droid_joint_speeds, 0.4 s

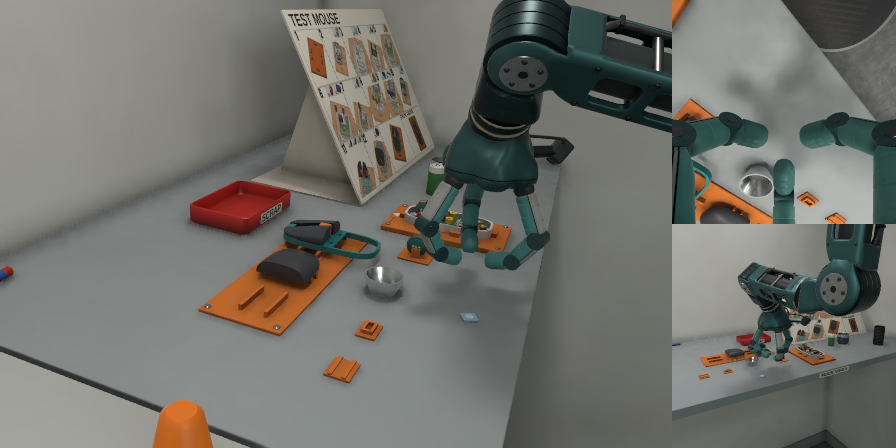R joints 25 -4 104 -40 -96 -97, 300 -181 42, 1 0 -100, 40 92 0, 30, tips 0 -23 137, 20 12 136, -20 12 137. Torso joints 813. Base. Camera 633 317 307, -31 -87 -38, -95 30 8

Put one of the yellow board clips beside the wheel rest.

[0.60, 0.24, -0.20, 0.01, -0.01, -0.06, 0.80, 0.000, 0.000, 0.000, 0.000, 0.000, 0.000, 0.000, 0.000, 0.000, 0.000, 0.000, 0.000, 0.000]
